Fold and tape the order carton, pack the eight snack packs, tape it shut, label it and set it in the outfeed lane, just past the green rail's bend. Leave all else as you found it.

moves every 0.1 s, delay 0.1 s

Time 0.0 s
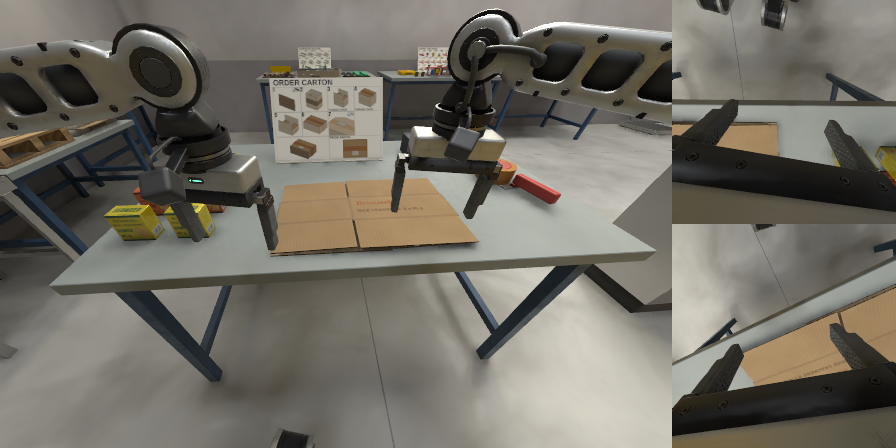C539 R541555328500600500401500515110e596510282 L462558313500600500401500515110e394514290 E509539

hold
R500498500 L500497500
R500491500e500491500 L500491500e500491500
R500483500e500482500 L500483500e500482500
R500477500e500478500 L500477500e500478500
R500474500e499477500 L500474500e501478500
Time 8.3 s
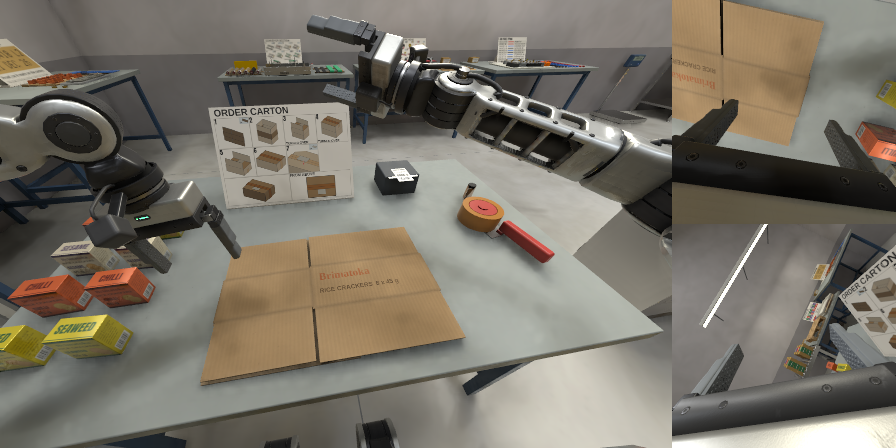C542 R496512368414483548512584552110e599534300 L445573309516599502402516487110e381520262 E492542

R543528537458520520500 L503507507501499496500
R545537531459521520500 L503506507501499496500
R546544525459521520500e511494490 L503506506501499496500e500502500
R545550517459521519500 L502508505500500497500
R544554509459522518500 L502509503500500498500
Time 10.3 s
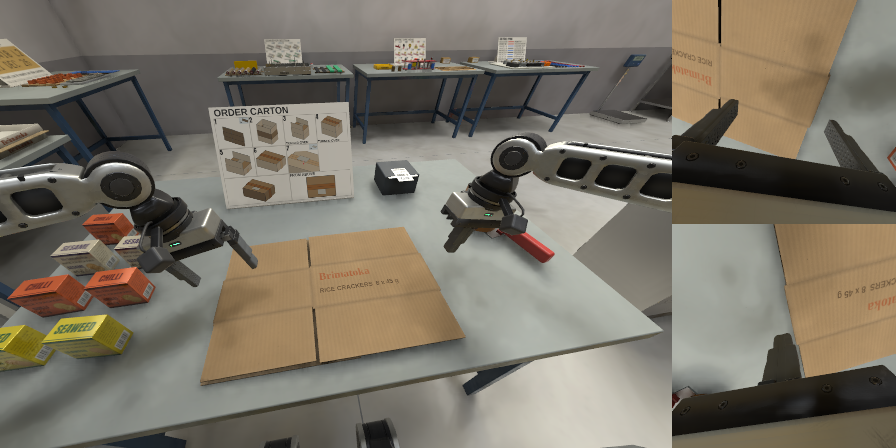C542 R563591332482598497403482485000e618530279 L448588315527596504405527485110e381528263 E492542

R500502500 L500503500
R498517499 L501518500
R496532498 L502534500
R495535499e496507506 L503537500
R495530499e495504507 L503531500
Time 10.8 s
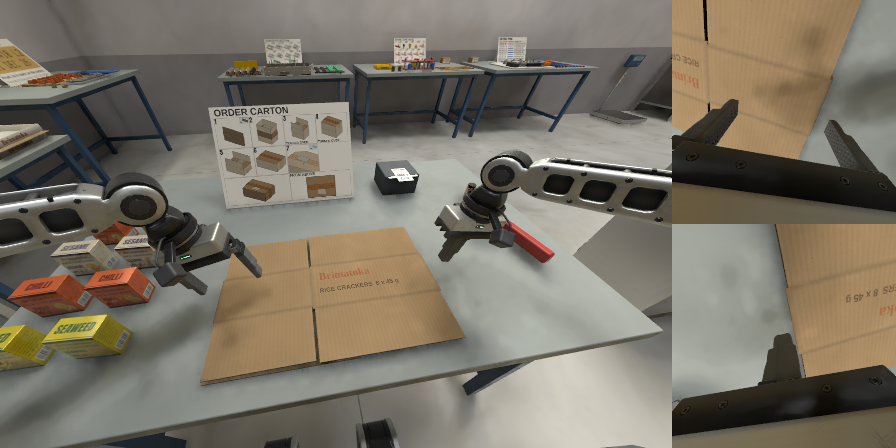C542 R561600332483598497403482485000e618532280 L448598315527596504405527485110e382531264 E492542

R495522499 L503522500
R496514499 L503515500
R497507499 L502507500
L501502500
hold
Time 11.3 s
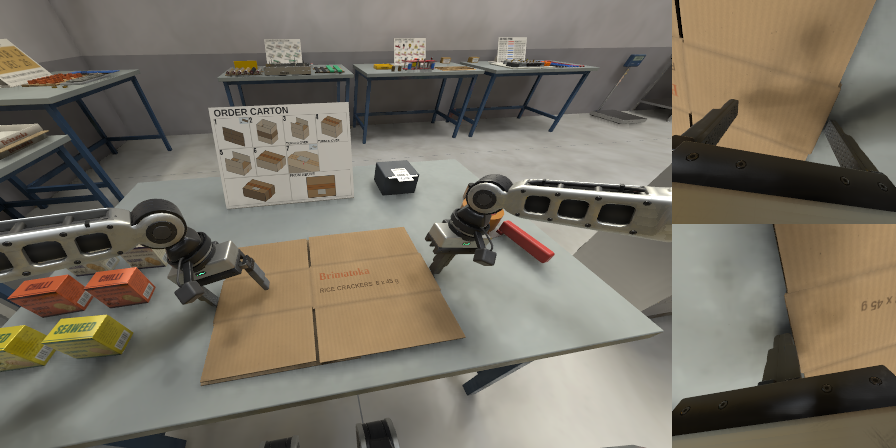C542 R559609331483598497403482485000e616534283 L450607315527596504405527485110e383536266 E492542

hold
R495500500 L502501500
R490499499 L503501501
R490494498 L503500501500501498500
R492487498500500500500 L503500500501501497500
R491481499 L503498500501500494500
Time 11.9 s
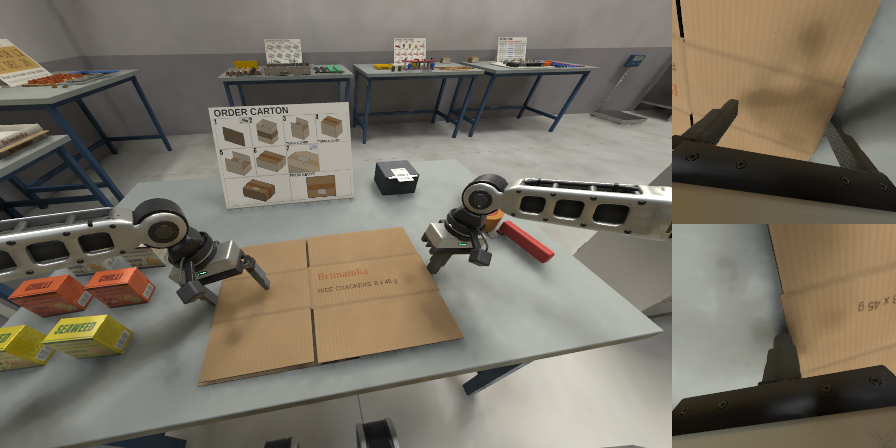C542 R557609331483599497403483485000e615534284 L450607315526596504405527485110e383536266 E492542

R490478499500500503500 L504496500501500491500
R489474498499500510500 L504494500502500486500
R488472498498500517500 L504492499503501481500
R489472498497499520500 L506490499504501479500e489504478
R493472499497499520510 L510490501503500479500
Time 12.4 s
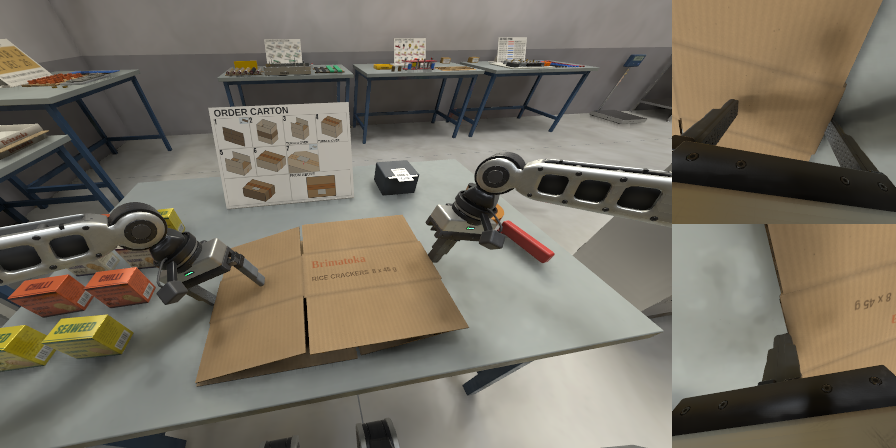C542 R554596331473596496405472486000e617532280 L449604315542591506410542486110e379537259 E492542

R500473500497500520506 L519490503503500479500
R506476500496500520520 L527489504503500479500
R511480501496499521500 L532490504504500479500
R512483502497499522538 L532490504504500478500
R511488501497500522500 L531491504504500478500
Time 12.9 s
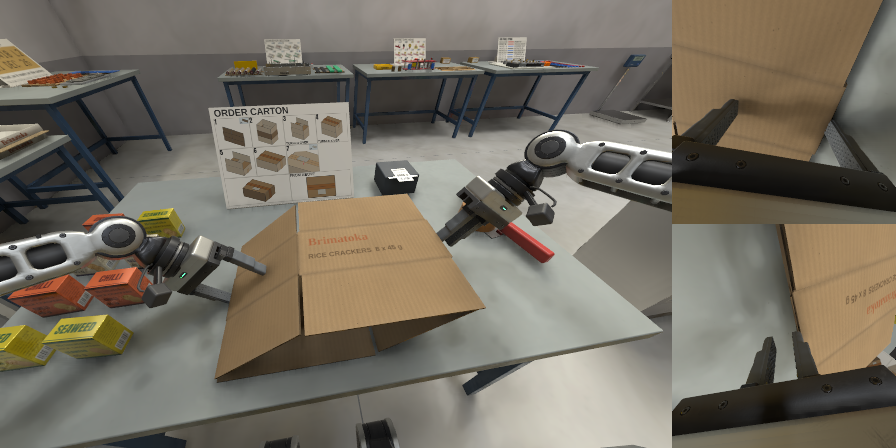C542 R557582331440580491421440488024e622532272 L456600316569571511430570489110e377541253 E492542

R509492501496500521522 L530491505504500478500
R505498500496500521500 L530489505503500478500
R500502500497500521522 L529486504503500478500
R497509499497500520500 L530484504504500478500
R494511499497499520519 L528485504504501480500
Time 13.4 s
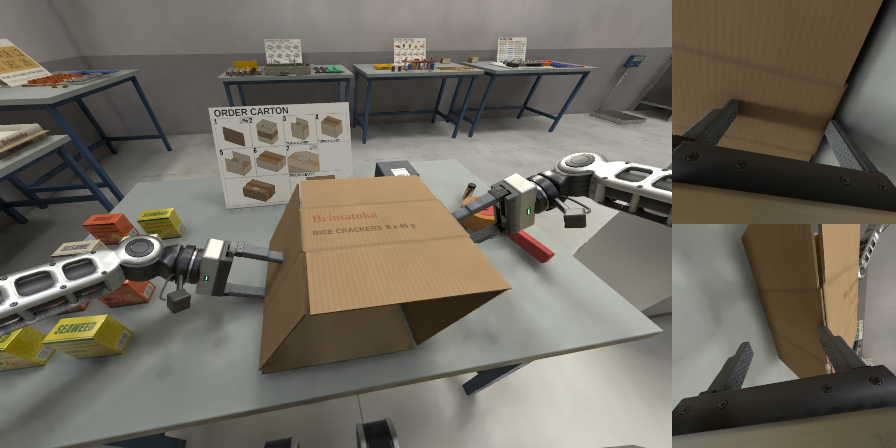C542 R562578332413548487452412493091e623535270 L470595318590541514460591493110e380553254 E492542

R493517498497499516500e493519508 L526486504503501482500e514531500
R492516499498500513500e494527503 L523488503502500485500e515530499
R492511499498500513500e493534500 L520491502502500487500e515526498
R489508497497500515500e490537498 L520492502502500487500e518527499
R487504497497500516500e489537497 L522493503502500487500e521530499
